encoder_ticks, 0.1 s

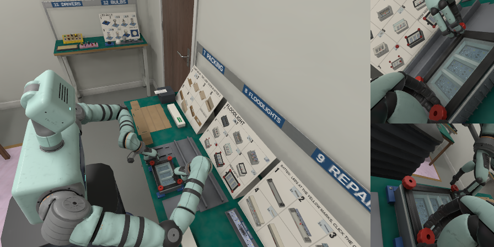R joints 64 34 -47 80 133 -110 -41, 476 -76 60, 0 -2 -100, -60 80 -1, 19, tips 12 23 104, 18 54 105, 3 54 104. L joints 54 43 -63 136 67 -123 124, 381 76 60, -1 -1 -100, -99 13 1, 22, tips 12 -22 105, 17 -57 105, 3 -57 105. Torso joints 224. Base. Camera 268 -573 920, 30 68 -67, 93 -38 4
2773,2439,1519,2956,3557,798,1585,19,12,23,104,18,54,105,3,54,104,2661,2532,1335,3600,2809,648,3459,22,12,-22,105,17,-57,105,3,-57,105,224,0,0,2048

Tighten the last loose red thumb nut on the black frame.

2695,2501,1556,3103,3368,1013,1797,4,14,34,102,18,48,103,3,52,104,2664,2517,1328,3596,2816,605,3501,5,13,-33,102,17,-50,103,3,-55,104,225,0,0,2048
